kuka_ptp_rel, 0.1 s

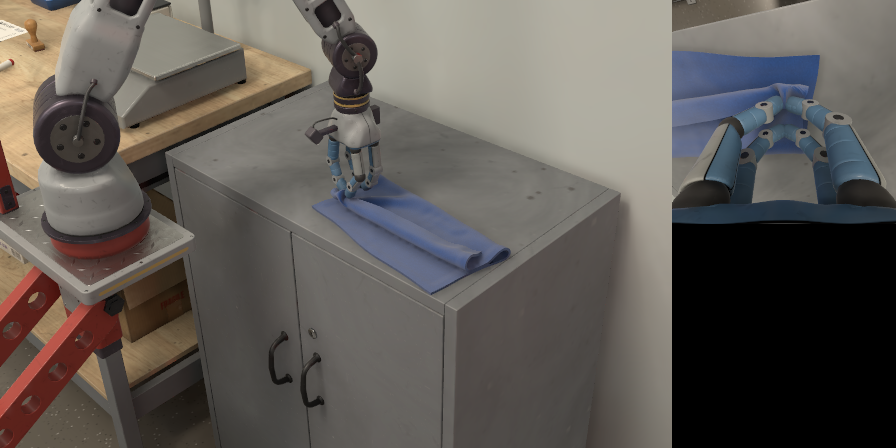R joints 29 26 126 0 28 -110, 638 -210 943, 0 0 -100, 15 99 0, 0, tips 19 -7 147, 18 9 146, -18 4 147, -18 -4 147. Torso joints 466. Base. Camera -314 -1191 1748, 57 62 -54, 71 -70 -5

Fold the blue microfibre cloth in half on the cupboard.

PTP_REL {A1 -0.01, A2 0.06, A3 0.15, A4 0.00, A5 -0.21, A6 0.01}
SET_thumb({thumb_x 0.1, thumb_y -14.3, thumb_z 8.5})
SET_index({index_x 0.0, index_y 15.4, index_z 12.4})
SET_middle({middle_x 0.0, middle_y 17.0, middle_z 14.0})
SET_ring({ring_x 0.0, ring_y -17.0, ring_z 14.0})
